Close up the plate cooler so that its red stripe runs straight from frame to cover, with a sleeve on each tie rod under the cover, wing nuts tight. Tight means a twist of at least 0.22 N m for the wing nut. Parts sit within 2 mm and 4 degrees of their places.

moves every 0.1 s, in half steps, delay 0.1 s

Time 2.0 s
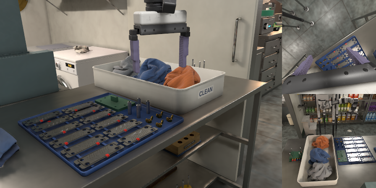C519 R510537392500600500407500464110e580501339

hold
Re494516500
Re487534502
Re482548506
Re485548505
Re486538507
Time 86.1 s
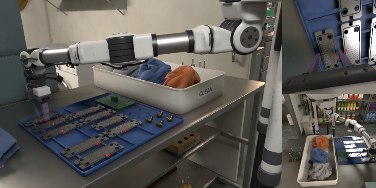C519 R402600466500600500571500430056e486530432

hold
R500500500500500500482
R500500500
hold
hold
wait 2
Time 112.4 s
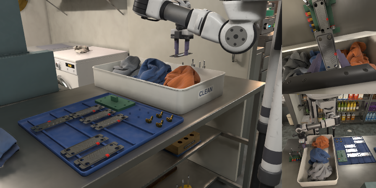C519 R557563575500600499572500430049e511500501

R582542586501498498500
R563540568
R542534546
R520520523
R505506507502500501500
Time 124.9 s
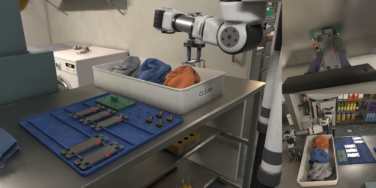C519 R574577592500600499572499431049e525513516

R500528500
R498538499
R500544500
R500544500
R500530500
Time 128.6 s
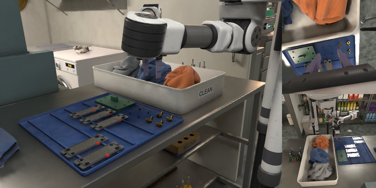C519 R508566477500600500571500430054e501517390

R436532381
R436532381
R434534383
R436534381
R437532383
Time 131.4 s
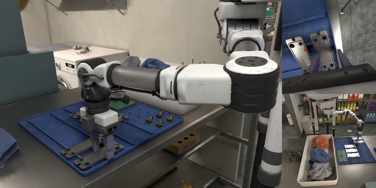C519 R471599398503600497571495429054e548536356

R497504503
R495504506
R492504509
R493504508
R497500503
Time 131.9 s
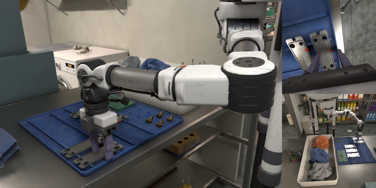C519 R470599399503600497571496429053e547536356

R499492502
R497482503
R490484512503500503500
R482490518508500507500
R484498515
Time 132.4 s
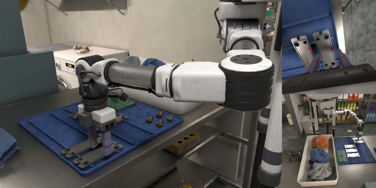C519 R468597400502600498571497429054e546535357

hold
hold
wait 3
R501500498
hold
hold
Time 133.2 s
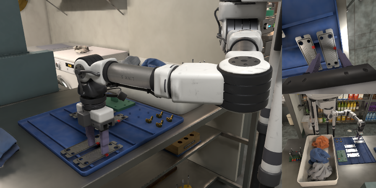C519 R467596402500600500571500429054e546536357

hold
R500508500
R501518498
R501520498
R501516498
R500510500
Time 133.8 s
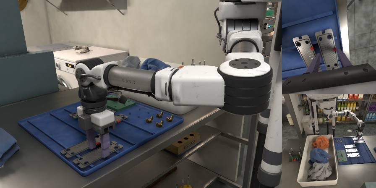C519 R467599401500600500571500429054e546537357

hold
hold
R500500500500500500484
hold
hold
hold
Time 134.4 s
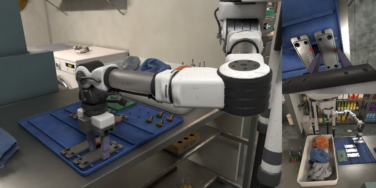C519 R467600401500600500571500429049e546538357

hold
hold
R505470507
R510442519
R528430550e493474499
R545436583e487484502
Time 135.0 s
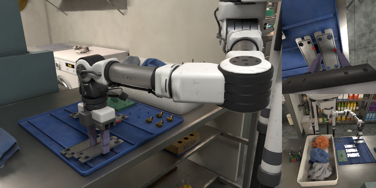C519 R468595403500600500571500429049e546535357

R553446604500500500500
R558456611
R561462613
R561462613
R561462613
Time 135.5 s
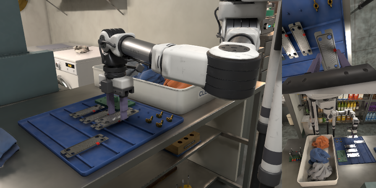C519 R481581428499600499571500429049e539530359

R561462613
R561462613e417480553
R561462613e409478566
R561464613
R561464613
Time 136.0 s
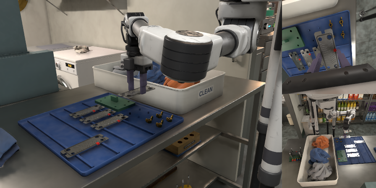C519 R496571457500600499571500429049e519524371

R561464613
R564464613500498500500
R564468613
R563470614
R564476616
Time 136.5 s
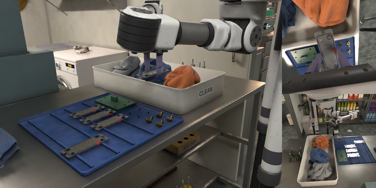C519 R512562486499600498572499430049e496513399

R567482616
R567488616e474476647
R567492616503500500500
R567496616
R567496616
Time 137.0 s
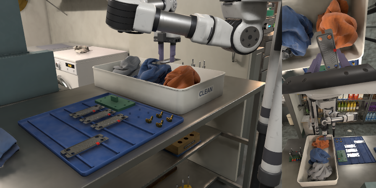C519 R529557516500600498572499430049e487504437

R567498616
R567500616
R568506614
R568512614
R568518614
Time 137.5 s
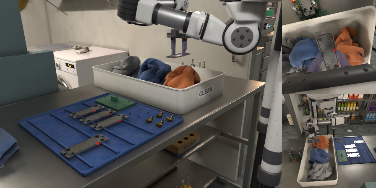C519 R546557546500600498572499430049e494500473

R567524613501498498500
R565532611
R564538610
R563542607
R559546601
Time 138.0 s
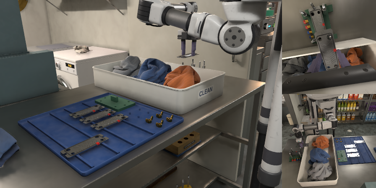C519 R564564575500600498572499431049e511505502

R544542578
R528536553
R511520528
hold
hold
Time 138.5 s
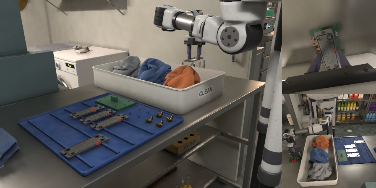C519 R574573592500600499572499431049e526511516

hold
R499516502
R499530502
R500532500
R500524500
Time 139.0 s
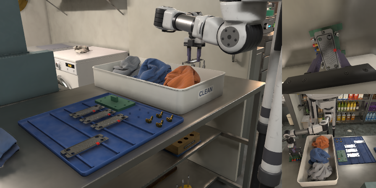C519 R574576592500600499572499431049e526513516

R498528499
R498536499
R500540500
R500536500
R500526500
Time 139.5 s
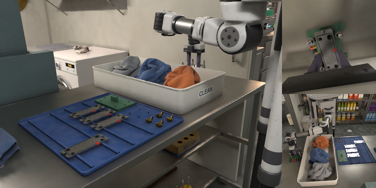C519 R574585592500600499572499431049e526517517

R500514500500500500514
R500504500500500500507
hold
hold
hold
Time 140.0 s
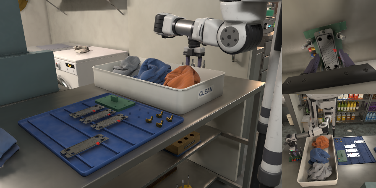C519 R574588592500600499572499431063e526518517

R500500500
hold
hold
R500468500
R495434496
R480404483e479458482
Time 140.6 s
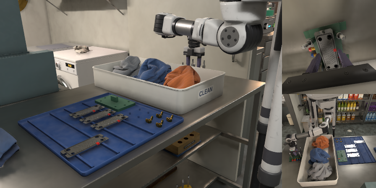C519 R574587592500600499572499431056e526518517

R459398465
R432414444
R411440429
R400464417
R397478414
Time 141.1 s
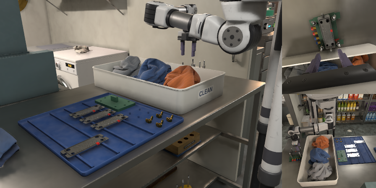C519 R561565582500600499572500431056e513506505

R396486413
R396488413
R394490412
R394490412499502502500
R394492414
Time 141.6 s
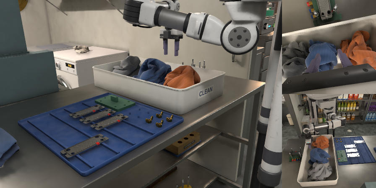C519 R535560559500600500572500431056e495503478

R394494414
R396500413
R396506413
R399518415
R399528415
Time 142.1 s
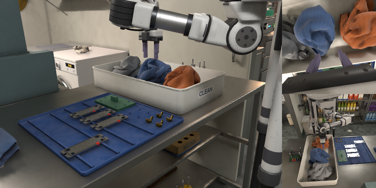C519 R508559536500600500572500430056e487504448

R400538417
R400542417500500500500
R400544420
R402544421e509536428
R403546419
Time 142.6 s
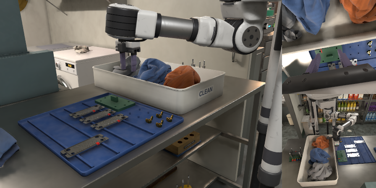C519 R482568514500600500572500430056e488511424

R402548418500502500500
R402546418
R403546419
R405546421
R411548426
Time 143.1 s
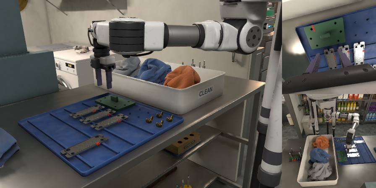C519 R457580493500600500571500429056e491519409

R433546445
R459542468
R482526487
R494510495
hold
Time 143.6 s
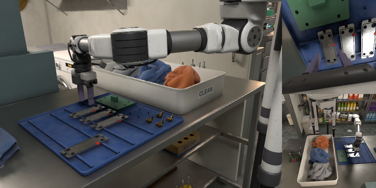C519 R443591480500600500571500429056e493524405

hold
hold
hold
R500498503
hold
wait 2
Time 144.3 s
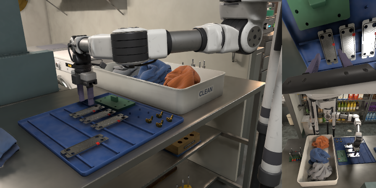C519 R442591480500600500571500429056e492524405

R500530500
R500556500
R500552500
R500528500
hold
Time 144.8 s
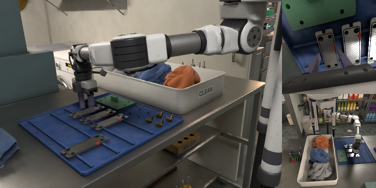C519 R442600480500600500571500430056e492528406

hold
R500500500
R500500500500500500482
hold
R500500500
hold
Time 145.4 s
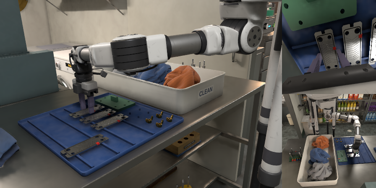C519 R443600480500600500571500429049e492529406

hold
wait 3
R505472504
R512440510
R536420531
R563418552
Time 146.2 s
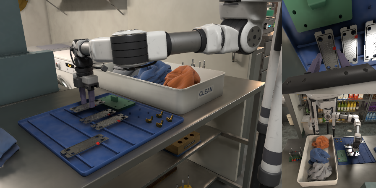C519 R444593482500600500571500430049e492526405

R582426568
R588434573e490474531
R589438574e489472538
R591438575e488466548
R591440575e488464553
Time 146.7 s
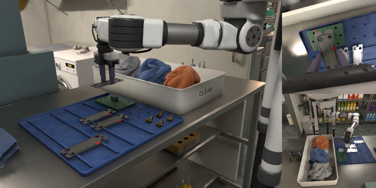C519 R465574500499600500571500430049e490516411

R591442575e489468559
R591444575e491466566
R592448577500498500500e492472577
R595460579e495472583
R598472582e498476591
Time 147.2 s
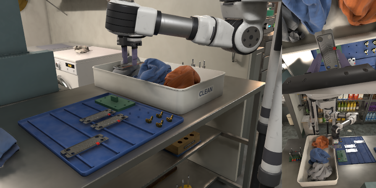C519 R489560520499600500572500430049e487507428

R600486583
R601494585
R601500585
R601502585
R601504585
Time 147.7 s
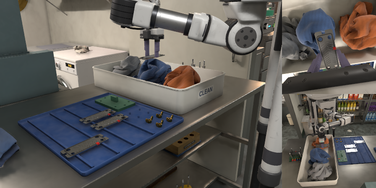C519 R517557544499600499572500430049e489502459

R601504585
R601506585
R600508583
R600516583500498500500
R600524583
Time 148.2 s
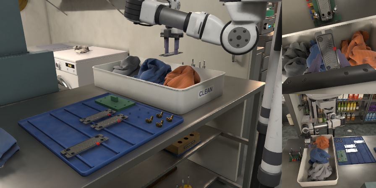C519 R541559564499600499572500430049e498502482

R598532582501500498500
R597536581
R594540578
R588542573
R570538557
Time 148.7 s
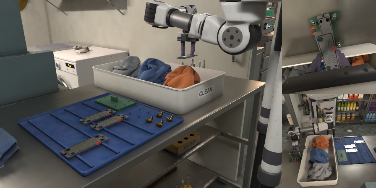C519 R566568585500600498572499431049e516507507

R545532539
R520518520
hold
R500500500
hold
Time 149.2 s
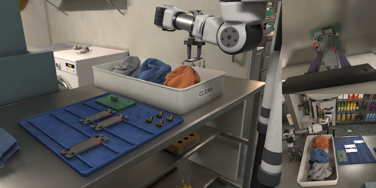C519 R574573592499600499572500431049e526511516

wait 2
R500514500
R500528500
R500532500
R500526500
R500538500
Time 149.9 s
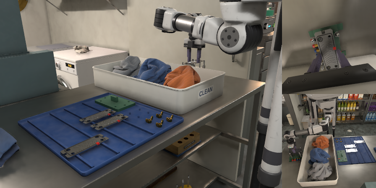C519 R574578592500600499572500431049e526513516

R500554500
R499544502
R497520500500498500514
R499504502500500500507
R498502499500500500500
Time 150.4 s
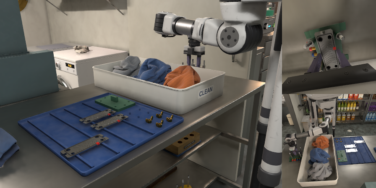C519 R574587592500600499572499431049e526517517

hold
hold
R502500501
hold
hold
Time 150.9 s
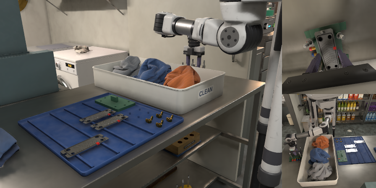C519 R574587592500600499572500431056e526518517

hold
R498468499
R495434493
R480406475
R464402450
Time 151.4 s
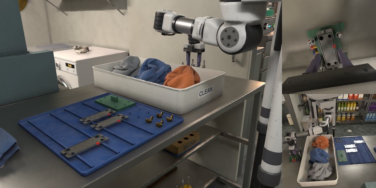C519 R573581592500600499572500431056e525514516

R440420425
R426446408
R417466397e412478403
R417476394e417488397
R417484391
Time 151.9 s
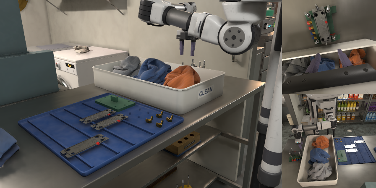C519 R559563573500600500572500431056e508503498

R417488391499502502500
R417488391
R417490391
R415492393
R415494393
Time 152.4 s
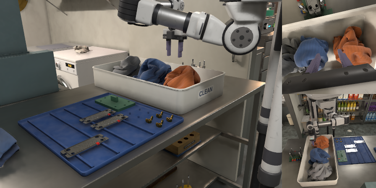C519 R538559545499600500572501430056e492501467

R415500390
R417506391
R417518394
R418526396498502499500
R418536396
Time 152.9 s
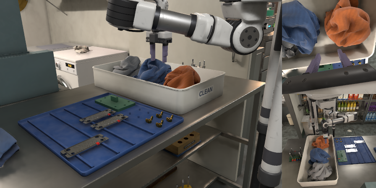C519 R517559517499600500572500430056e488504431

R420540397
R420544400e534540384
R423546399e540542395
R422548401
R422548401
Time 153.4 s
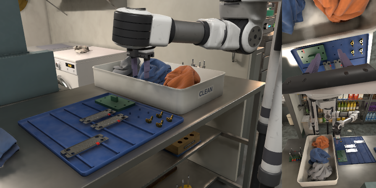C519 R496570490500600500571500430056e496514400

R422548401
R422546401
R423548402
R431548409
R448548432
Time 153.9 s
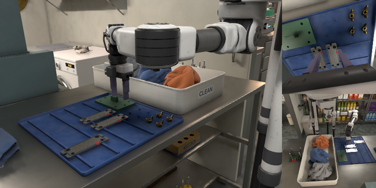C519 R476583464500600500571500430056e509522380

R467542459
R484526481
R495510496500502500500
hold
hold
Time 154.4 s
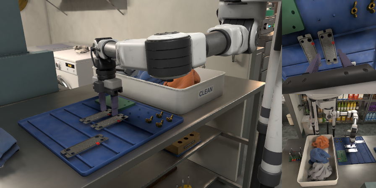C519 R469591454500600500571500429056e513525375

R500528500
R500552500e499534504
R500550500e499534504
R500528503e501514498
R502510501e500504500
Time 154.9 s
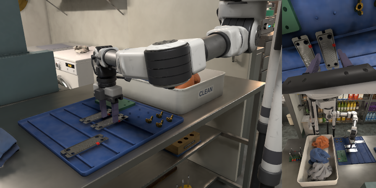C519 R469599454500600500571499429056e513530376

R500502500
hold
R500500500500500500482
hold
hold
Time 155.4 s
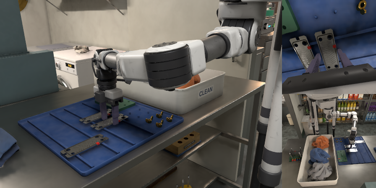C519 R469600454500600500571500429056e513531376

hold
hold
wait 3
R503470503
R510440513
R530420539
